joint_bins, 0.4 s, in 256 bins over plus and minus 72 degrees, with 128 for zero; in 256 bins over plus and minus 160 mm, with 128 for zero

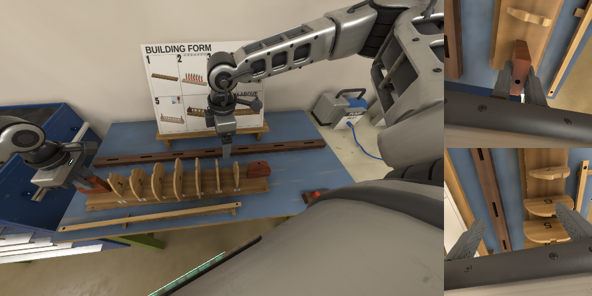R joints 105 44 -114 117 -86 74 -7, 387 -163 156, 0 0 -100, -97 23 -1, 104. L joints 72 50 -83 96 78 -84 -63, 459 246 88, 0 0 -100, -95 32 0, 18. Torso joints 485. Base. Head -25 52. Camera 108 -32 504, 56 -26 -78, -43 -91 0

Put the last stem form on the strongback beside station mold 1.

128 128 128 128 128 128 128 241 128 128 128 128 128 128 128 79 128 128 128 128 128 128
